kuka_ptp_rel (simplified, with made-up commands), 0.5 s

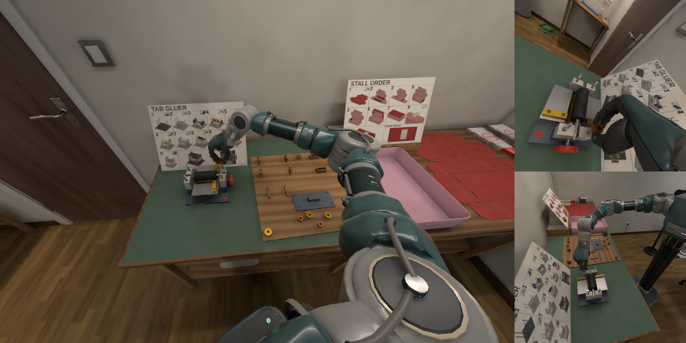R joints 72 50 -73 85 87 -55 -14, 630 -172 144, 1 1 -100, 71 70 1, 10, tips 15 34 124, 24 58 125, 6 60 125, -10 43 56, -22 42 51. Torso joints 700. Base. Head -30 47. Camera 123 -44 621, 59 -34 -73, -50 -86 0

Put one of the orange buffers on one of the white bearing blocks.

PTP_REL {A1 -0.95, A2 -0.15, A3 -0.11, A4 -0.30, A5 -0.35, A6 0.92, A7 -0.35}
GRIP(0.0)
